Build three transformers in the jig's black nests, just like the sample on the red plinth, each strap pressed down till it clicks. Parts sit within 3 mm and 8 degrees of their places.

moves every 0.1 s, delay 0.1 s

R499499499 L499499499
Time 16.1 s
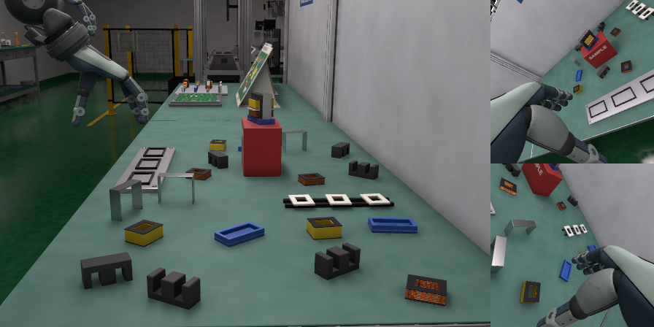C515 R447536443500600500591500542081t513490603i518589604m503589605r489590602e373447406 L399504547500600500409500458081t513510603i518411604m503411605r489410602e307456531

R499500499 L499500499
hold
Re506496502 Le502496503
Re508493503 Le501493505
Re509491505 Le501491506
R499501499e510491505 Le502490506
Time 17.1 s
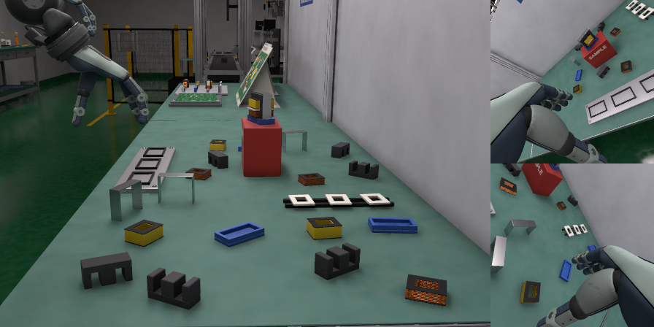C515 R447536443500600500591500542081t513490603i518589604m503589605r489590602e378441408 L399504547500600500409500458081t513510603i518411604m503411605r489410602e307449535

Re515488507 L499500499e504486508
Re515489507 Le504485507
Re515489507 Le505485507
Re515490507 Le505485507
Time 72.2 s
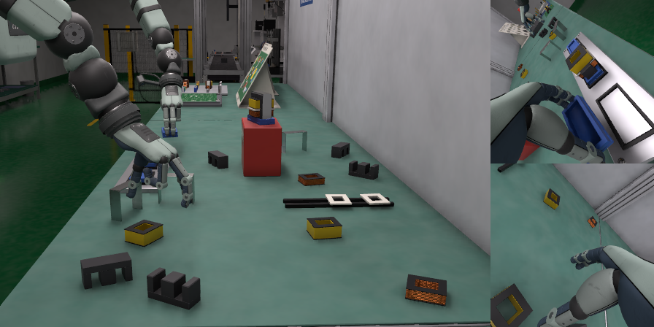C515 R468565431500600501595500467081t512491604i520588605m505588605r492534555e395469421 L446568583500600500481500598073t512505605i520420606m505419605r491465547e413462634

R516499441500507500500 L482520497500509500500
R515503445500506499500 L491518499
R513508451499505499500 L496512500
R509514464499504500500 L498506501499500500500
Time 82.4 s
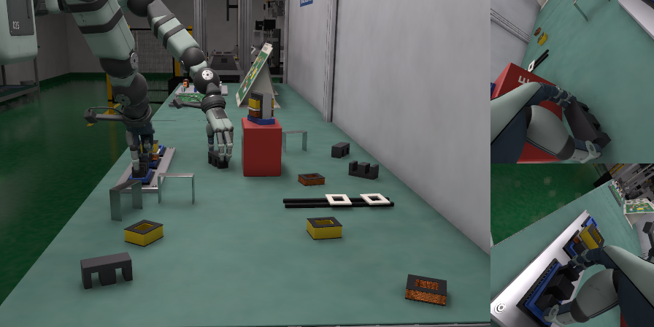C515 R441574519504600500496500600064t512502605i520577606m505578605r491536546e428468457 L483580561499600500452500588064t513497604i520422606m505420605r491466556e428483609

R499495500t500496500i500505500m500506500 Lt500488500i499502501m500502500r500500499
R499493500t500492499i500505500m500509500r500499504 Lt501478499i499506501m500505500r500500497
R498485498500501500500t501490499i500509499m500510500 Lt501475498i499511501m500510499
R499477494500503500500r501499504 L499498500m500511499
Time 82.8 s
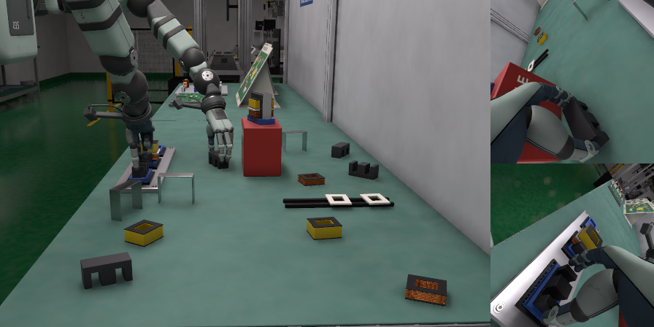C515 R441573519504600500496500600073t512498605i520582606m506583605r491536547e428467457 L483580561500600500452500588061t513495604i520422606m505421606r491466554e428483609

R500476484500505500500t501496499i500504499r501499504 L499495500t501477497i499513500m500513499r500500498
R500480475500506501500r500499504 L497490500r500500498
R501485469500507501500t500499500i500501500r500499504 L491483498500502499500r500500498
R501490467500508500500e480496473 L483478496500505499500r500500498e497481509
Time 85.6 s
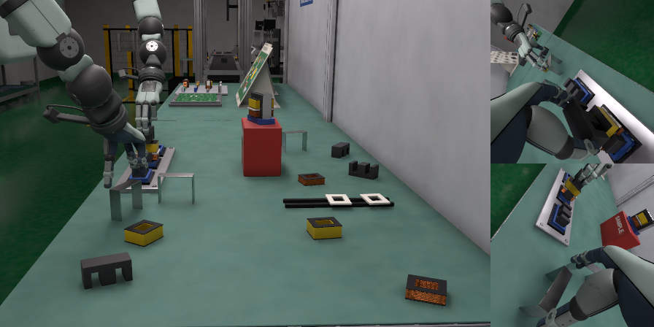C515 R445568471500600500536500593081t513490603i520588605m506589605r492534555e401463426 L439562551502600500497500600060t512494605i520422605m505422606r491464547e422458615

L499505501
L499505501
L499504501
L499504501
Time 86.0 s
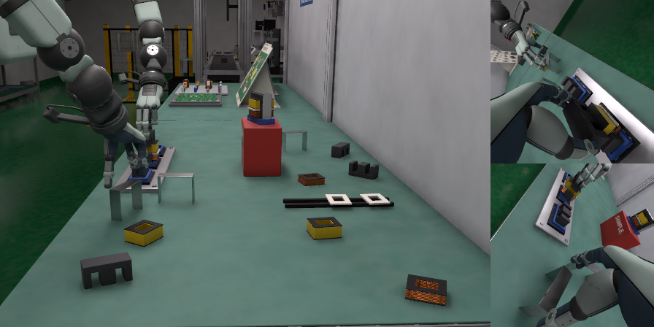C515 R445568471500600500536500593081t513490603i520588605m506589605r492534555e401463426 L440564551502600500497500600060t512494605i520422605m505422606r491464547e422460614

L499504501
L499505501
L498505501
hold
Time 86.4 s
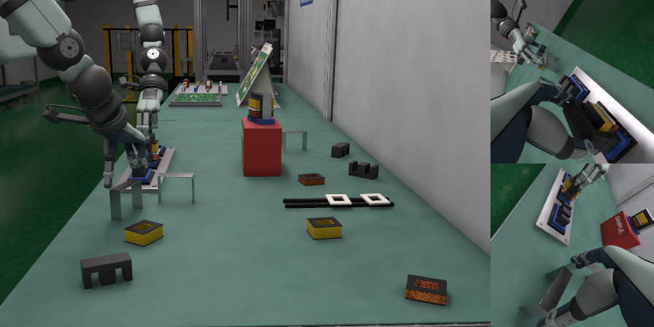C515 R445568471500600500536500593081t513490603i520588605m506589605r492534555e401463426 L440566551502600500497500600060t512494605i520422605m505422606r491464547e423461614

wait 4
L499500502
hold
hold
hold
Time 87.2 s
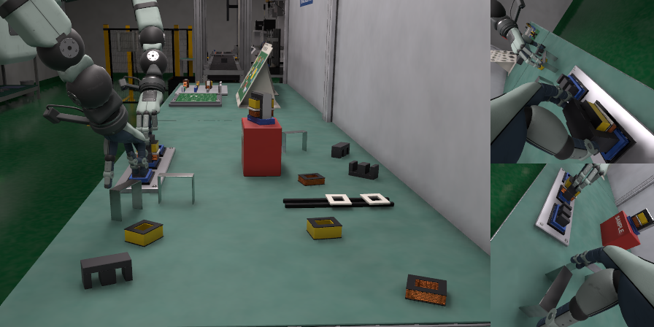C515 R445568471500600500536500593081t513490603i520588605m506589605r492534555e402463426 L439567551502600500497500600060t512494605i520422605m505422606r491464547e423462614

R499506502t500507501i500496501m500497500 L499501501t501488500i500506501m500506500
R500513502t500511501i500493501m500493500 Lt501500500i500500501m500501500
R500514501t500513501i500491500m500490500e505513500 Lt500501500i500499500m500499500
R500509501t500505500i500493499m500489500e502510499
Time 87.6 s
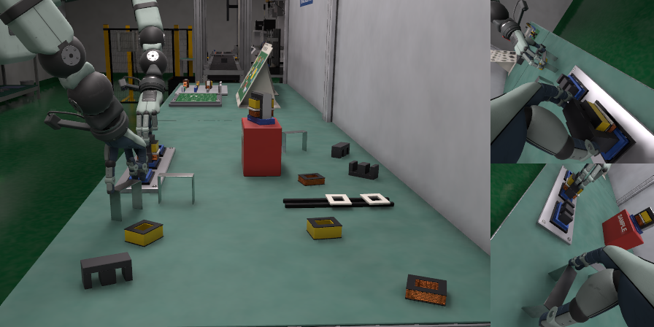C515 R445572471500600500536500593073t513498604i520581607m505585605r492534555e403465427 L439567551502600500497500600062t512496605i520421606m505421606r491464547e423462614

R499504500t500501500i500506498m499500500e502505500 L499499501t499500500i500499500m500499500
Rt500510501i500503500m500499500r500500499e502501501 L500497501t500501500i500499500m500499500
Rt500520501i499497502m500495500r500500497 L500495501t500505500i500495500m500495500
Rt501524500i499491503m500489500 L499492501t500510500i500495500m500492500r500501504
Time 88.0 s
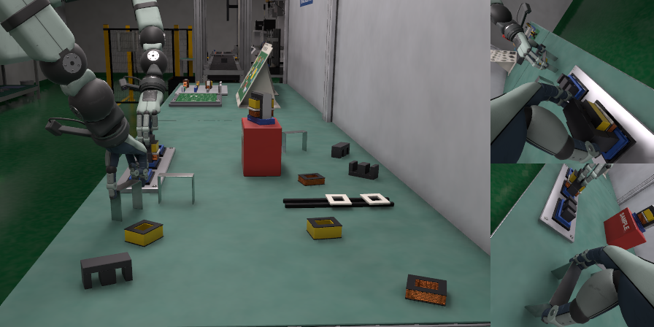C515 R445573471500600500536500593068t513502605i520583606m505582605r492534555e404468426 L440567551502600500497500600065t512497604i520420606m505420606r491464547e423462614

R499498502i499491502m500488500 L500483503500499500500t501512499i500494499m500492500r500502505
R499497501t501522498i499488501m500486499r500500498 L502476506500497500500i500495499r500502506
R499493501t501523498m500488499r500500498 L507478513500494500500r500501504
R498489501t501524498i500490501r500500498 L510487521500492500500t500501500r500500503
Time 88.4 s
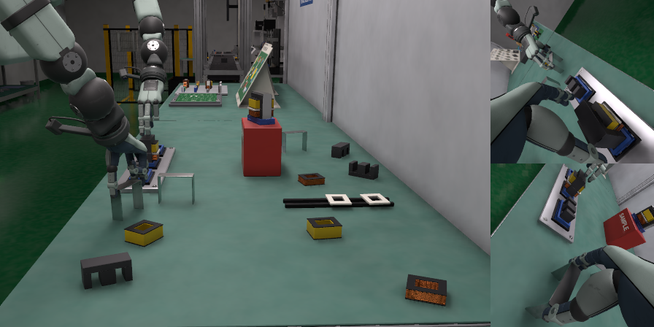C515 R445573471500600500536500593067t513501605i520582606m505579605r492534552e403467426 L441560553502600500494500600081t513509604i520413605m505411606r491466552e421457616

R499480508500499500500m500491499r500500498 L511495527500491500500i499500500m500501500r500500502
R499474517500497500500 L511500528500490500500i500501500
R498471533500495500500i499492501r500501498 L512504529500490500500e493507521
R496473546500493500500 L512506528500489500500e494509519
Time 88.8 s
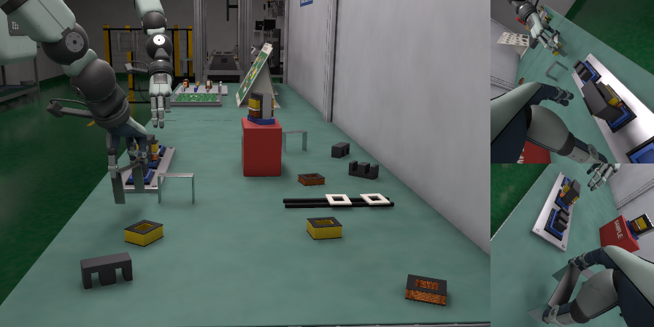C515 R445564476500600500534500594067t512501605i520581607m505579605r492534549e402463427 L446558563502600501481500598081t513510604i520412605m505412606r491466555e417454623

R496475556500492500500 L513506528500489500500
R496478561500492500500t502526498r500501499 L513506528500489500500
R496480564500491500500 L513507528500489500500
R496481564500490500500 L513507528500488500500
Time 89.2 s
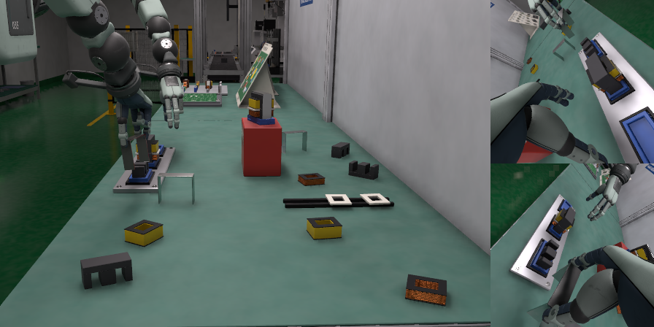C515 R444555499500600500523500597067t512501605i520581607m505579605r492535548e409455436 L451561575501600501466500594081t513510604i520412604m505412606r491466555e414457630

R495481564500490500500 L513507528500488500500
R494482563501491500500 L513507527500489500500
R493483562501491500500e520493543 L512507527500489500500
R494484560501492500500e517496544 L512507527500489500500
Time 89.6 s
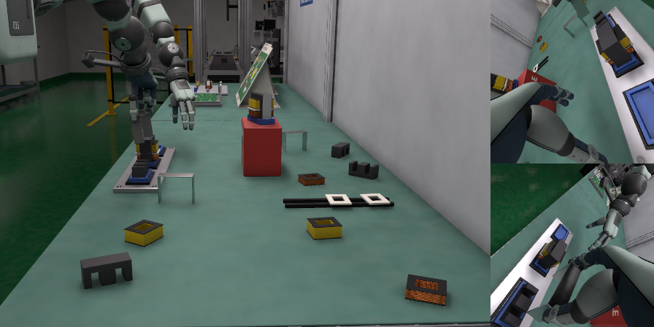C515 R442547526500600500509500600067t512501604i520581607m505579605r492536548e420449454 L457564586501600501450500587081t513510604i520412604m505412606r491466555e412460635

R495489555500493499500e515498543 L512507526500489500500
R496496549500494499500t503526499r500501499 L512506525500490500500
R498508534501495500500 L513505525500490500500
R499517518501497500500 L513505525500491500500
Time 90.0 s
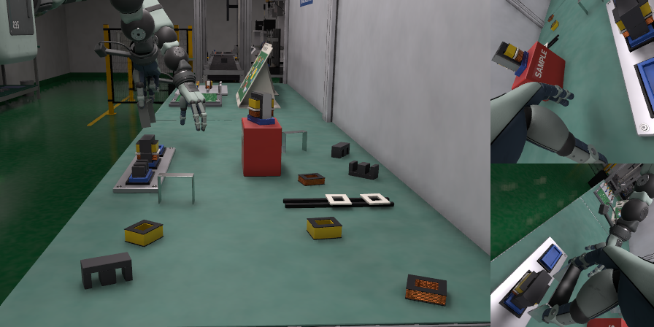C515 R440544548500600499499501600067t513501605i520581607m505579605r492536547e426448472 L463567598500600501438500578081t513510604i520412604m505412606r491466555e410464639

R500517505 L511505523500492500500
R500511500 L509504519500494499500
L504502511
hold
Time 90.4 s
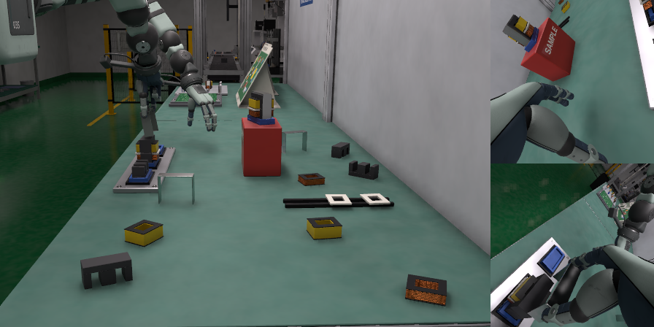C515 R440551551500600500497500600067t513501605i520581607m505579605r492537547e429453478 L467570607501600500430500571081t513510604i520412604m505412606r491466555e409467642

L499499500
hold
R499500498
hold
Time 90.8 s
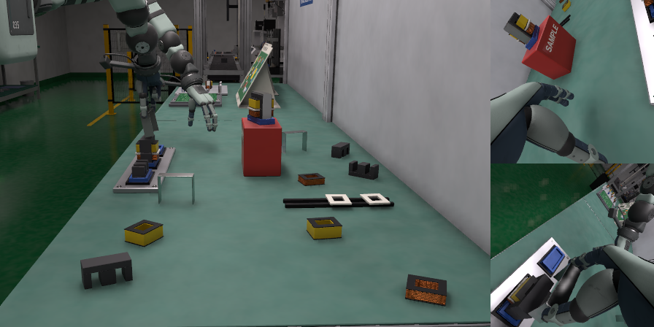C515 R440551551500600500497500600066t513501605i520581607m505579605r492537547e429453478 L467570608501600500430500571081t513510604i520412604m505412606r491466555e408467642

L499499497
L499499496
hold
R499499499
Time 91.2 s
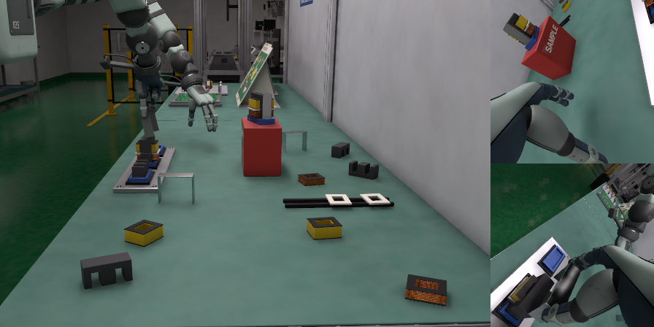C515 R440551551500600500497500600066t514501605i520581607m505579605r492537547e430453478 L468570607501600500430500571081t513510604i520412604m505412606r491466555e409467642

hold
hold
R499499499500499502500 L499498499500499500500
R500499499500499508500
R501500499500499512500
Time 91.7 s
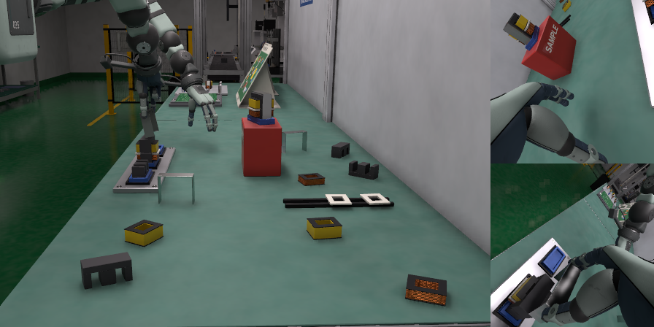C515 R440551551498600500496500600066t514501605i520581607m505579605r492537547e430453478 L468569607501600500429500571081t513510604i520412604m505412606r491466555e409467642

R501500498499499514500t501526498i499493501m500490500
R501500498499499512500
R500503498500500507500
R499505498
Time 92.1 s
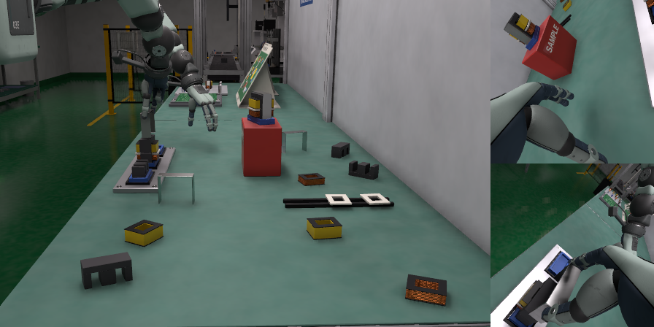C515 R441551551480598499495500600066t514501605i520582607m505579606r492537547e431457478 L468570607501600500429500571081t513510604i520412604m505412606r491466555e409467642

R498505498
R498505499500500500500
R498505499
R499505499t500525498
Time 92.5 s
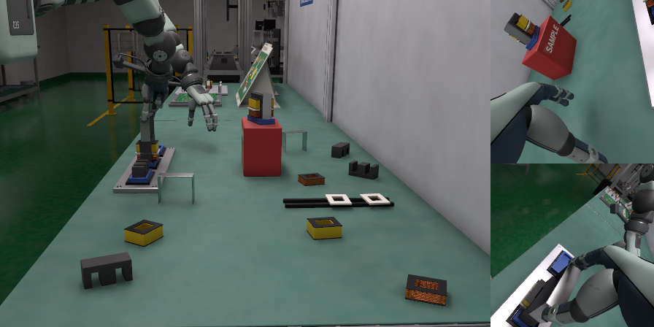C515 R440553551479598499495500600066t514501605i520582607m505579606r492537547e432459478 L467569607501600500429500571081t513510604i520412604m505412606r491466555e409467642

R499505499
R499505499
R499505499
R499505499
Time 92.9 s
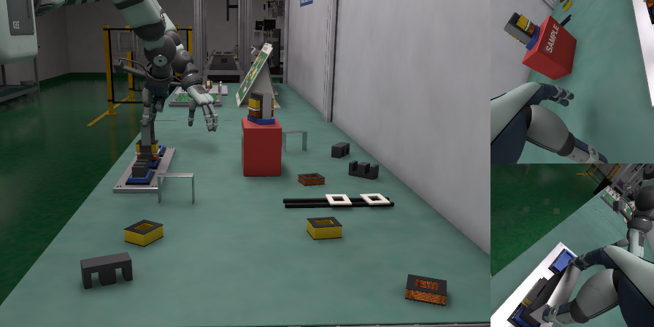C515 R440556551479598499495500600066t513501605i520582607m505579606r492537547e432461479 L468569607501600500429500571081t513510604i520412604m505412606r491466555e409467642

R499505499
R499505499
R498505499
R498506499
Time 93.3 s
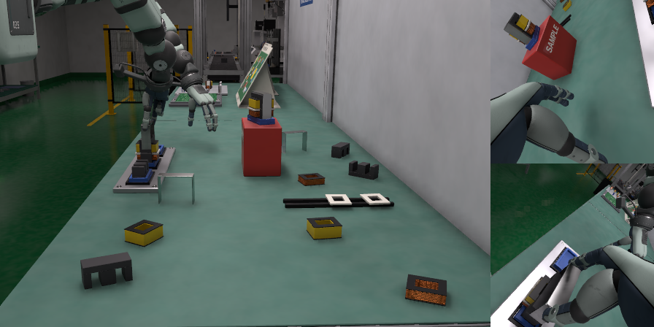C515 R440558551479598499495500600066t513501605i520582607m505579606r492537547e433462479 L468569607501600500429500571081t513510604i520412604m505412606r491466555e409467642

R499505499
R499505498
R499504498
R499505499
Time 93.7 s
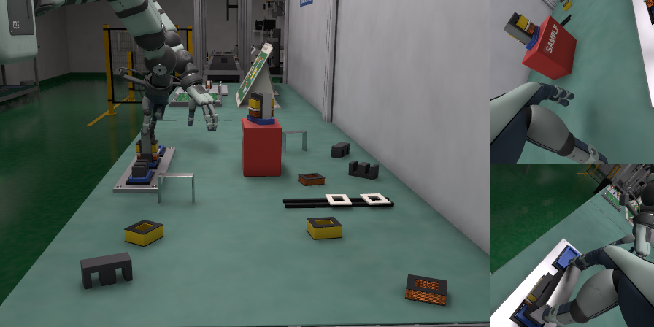C515 R440561551479598499495500600066t513501605i520582607m505579606r492537547e433464480 L468569607501600500429500571081t513510604i520412604m505412606r491466555e409467642

R499505499
R499505499
R499505499
R499505499
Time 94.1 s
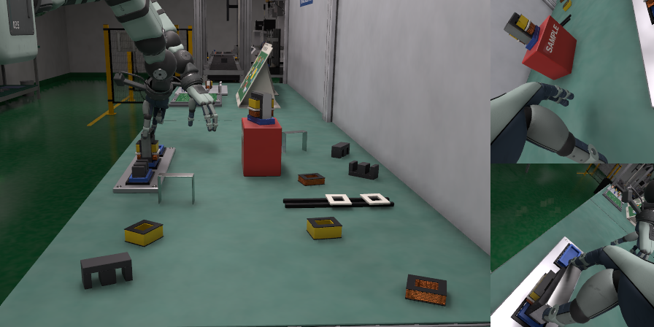C515 R440563551479598499495500600066t513501605i520582607m505579606r492537547e434466480 L468569607501600500429500571081t513510604i520412604m505412606r491466555e409467642

R499505499
R499505499
R499505499
R499505499
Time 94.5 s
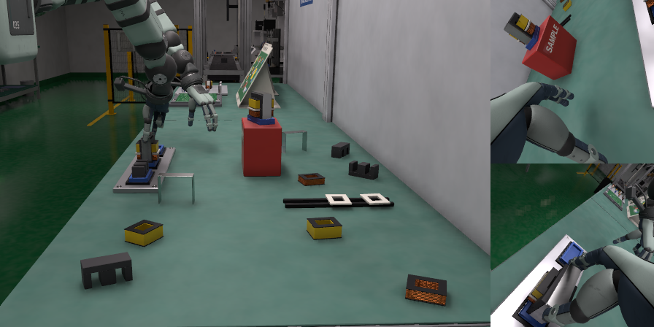C515 R440566551479598499495500600066t513501605i520582607m505579606r492537547e434468481 L468569607501600500429500571081t513510604i520412604m505412606r491466555e409467642

R499505499
R499505499
hold
R500499499i499494501
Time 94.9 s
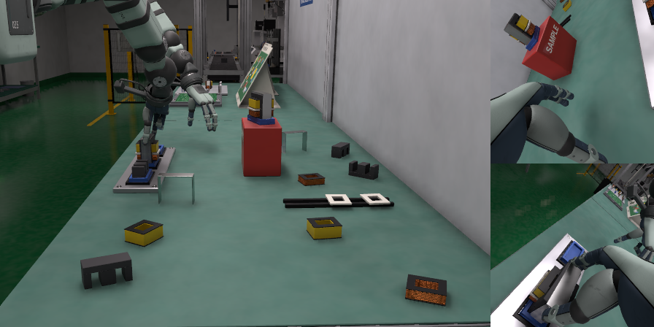C515 R440567551479598499495500600067t513501605i520581607m505579605r492537547e435469481 L467569607501600500429500571081t513510604i520412604m505412606r491466555e409467642

R499499499
hold
R499500499
hold
hold
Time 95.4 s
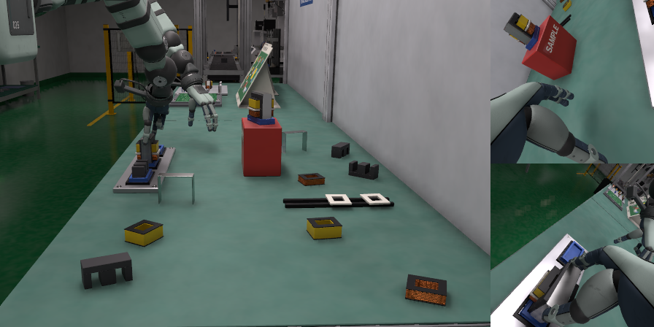C515 R440566551479598499495500600067t513501605i520582607m505579606r492537547e435469481 L468569607501600500429500571081t513510604i520412604m505412606r491466555e409467642

R499501499t501521500i499495501m500492500 L501497509500498500500
R499502500t500508500i500498500m500497500 L504495519500497500500
Rt500499500i500501500m500501500 L506494527500495500500
R499501499 L507494531500494500500
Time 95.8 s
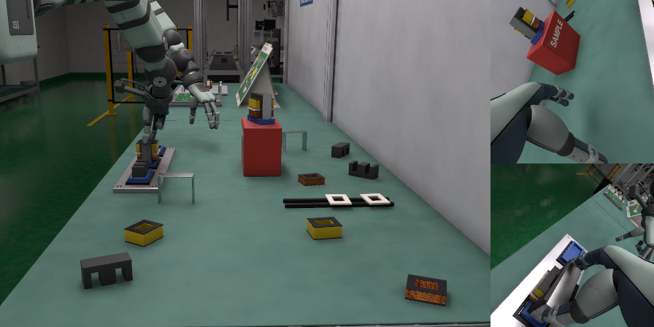C515 R440567551479598499495500600068t513500604i520581607m505579606r492537547e435469481 L469568612501600500427500569081t513510604i520412604m505412606r491466555e407467643

R499499499i500502499m500501500 L507493534500493500500
R499496499t500501500m500501500 L507492533500493500500
R498495499t500499500m500503500 L507492533500492500500
R498494499t500494500i500504499m500507500r500499502 L508493533500492500500
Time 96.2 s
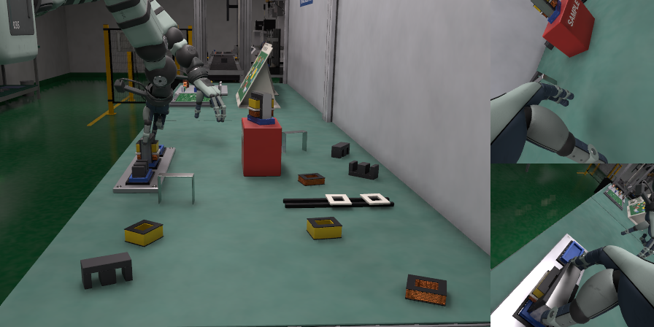C515 R440566551479598499495500600071t513498604i520582607m505580606r492537547e435468481 L472566626501600500421501561081t513510604i520412604m505412606r491466555e404467646

R499487498t500491499i500507498m500507500r500498505 L507493533500493500500
R499479498t500493499i500508498r500498505 L506493531500493500500
R499478498t500498500r500498505 L506493527501494500500
R498481499r500499504 L504494521501496500500
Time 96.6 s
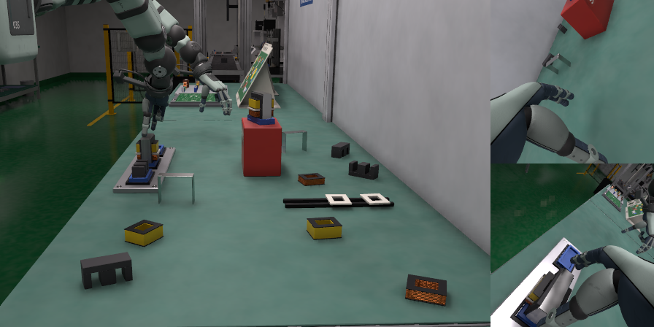C515 R440560551479598499495500600081t513490603i520587605m505588606r492535551e434464480 L475563640500600500415501552081t513510604i520412604m505412606r491466555e402468649

R499488499 L502496512500498500500
Rr500500502
hold
hold
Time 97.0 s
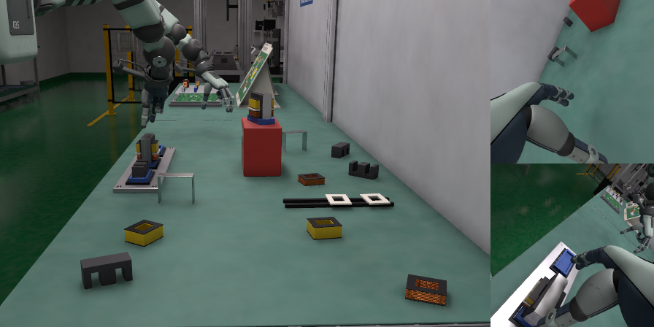C515 R440556550479598499495500600081t513491604i520588605m505588606r492534555e432461479 L476562645500600500413500550081t513510604i520412604m505412606r491466555e401469649

hold
Ri500501500
R498500498
hold
R499500498
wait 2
B502499499
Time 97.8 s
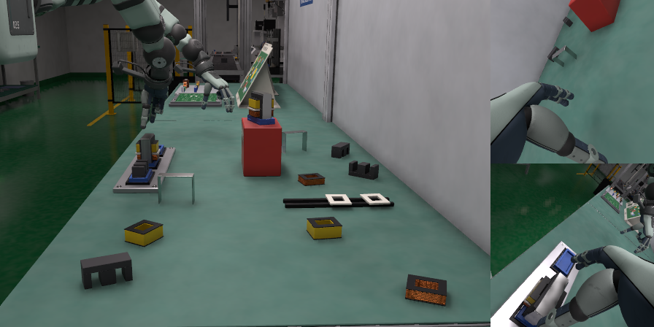C515 R440557550479598499495500600081t513491604i520589605m505588606r492534555e432461479 L476562645500600500413500550081t513510604i520412604m505412606r491466555e401469649

B507495496
B515489492
B523483488
B530477483
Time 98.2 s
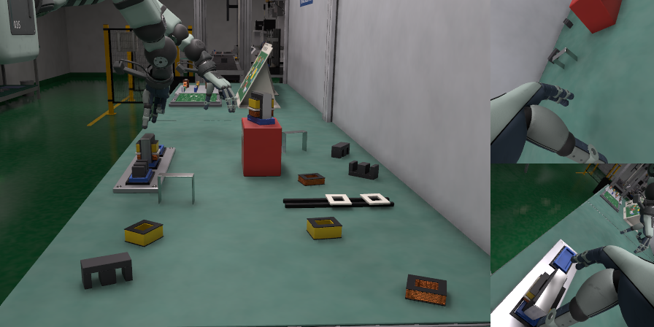C515 R442556548479598499496501600081t513491604i520589604m505588606r492534555e435461476 L480562642501600499414501551081t513510604i520412604m505412606r491466555e406469646

B536472480
B542468477
L498498499 B546465475
B548462472
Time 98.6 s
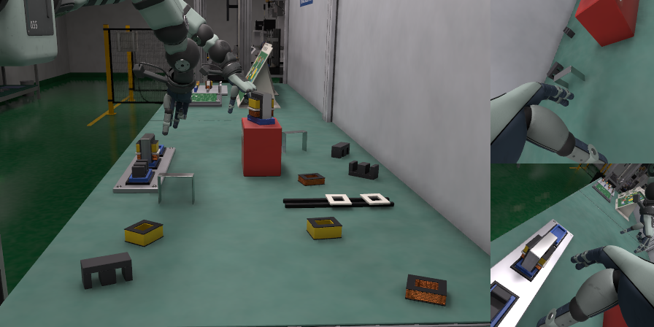C515 R459557531479598500502500600081t513491604i520589604m505588606r492534555e446461460 L501562623500600500417500556081t513510604i520412604m505412606r491466555e427469632

B550461471
B552460471
B552460472
B550461472
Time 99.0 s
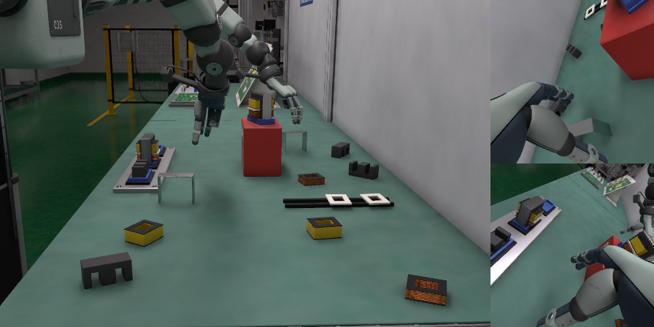C515 R479557506479598502510500599081t513491604i520589604m505588606r492534555e461461437 L529562594500600500422500562081t513510604i520412604m505412606r491466555e456469610

B547464473
B543467476
B538471479
B531476482
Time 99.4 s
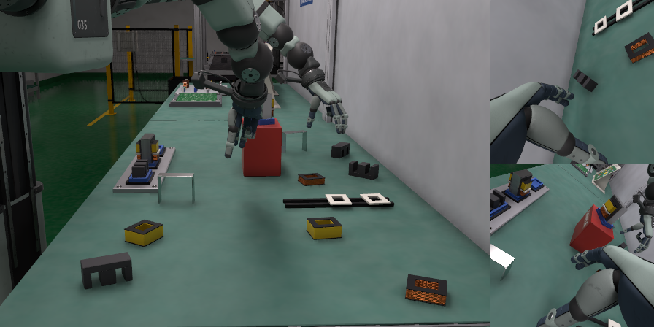C515 R497557481479598504518500598081t513491604i520589604m505588606r492534555e474460414 L554562565500600500427500568081t513510604i520412604m505412606r491466555e481469586

B525481486
B517487491
B510493495
hold
